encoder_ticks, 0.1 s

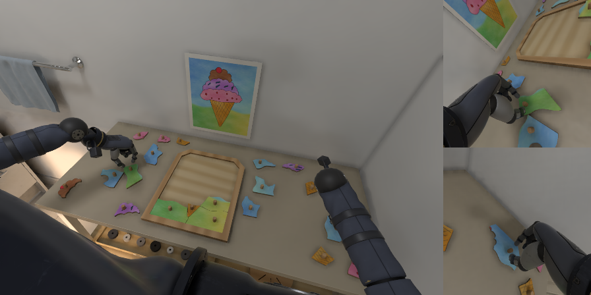R joints 16 46 -23 98 12 -100 97, 478 -459 48, 0 0 -100, 17 -99 0, 11, tips 15 29 124, 15 65 126, 6 44 74, -10 40 66, -21 39 59. L joints 25 56 -41 99 62 -48 -7, 519 282 49, 0 0 -100, -82 57 0, 12, tips 15 -28 124, 15 -66 126, 6 -43 75, -10 -40 66, -21 -39 60. Torso joints 757. Base. Camera 62 -170 656, 71 16 -68, 25 -97 4
2228,2575,1784,3158,2182,911,3155,11,15,29,124,15,65,126,6,44,74,-10,40,66,-21,39,59,2330,2681,1583,3171,2751,1502,1967,12,15,-28,124,15,-66,126,6,-43,75,-10,-40,66,-21,-39,60,757,0,0,2048

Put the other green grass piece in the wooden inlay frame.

2228,2575,1784,3157,2182,911,3154,11,15,28,124,15,64,125,6,44,73,-10,40,66,-21,39,59,2326,2676,1581,3162,2749,1509,1961,12,15,-27,125,15,-66,126,6,-43,75,-10,-40,66,-21,-39,60,757,0,0,2048
